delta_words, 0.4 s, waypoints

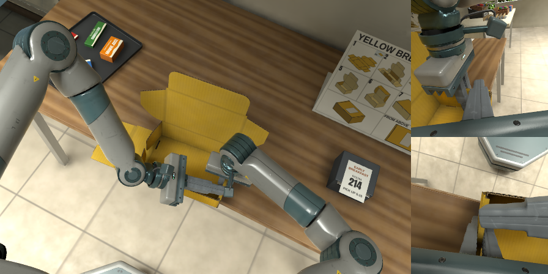R 148 1060 365, 0 100 0, -94 0 34, 9. L 125 976 324, 91 40 -6, -6 0 -100, 0. Base. Camera 1861, 8 89 45, 100 -9 0

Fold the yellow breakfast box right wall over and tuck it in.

R right 1 down 4 near 1 tipaway 0 close 1 L left 1 down 11 away 1 tipaway 0 B500500500
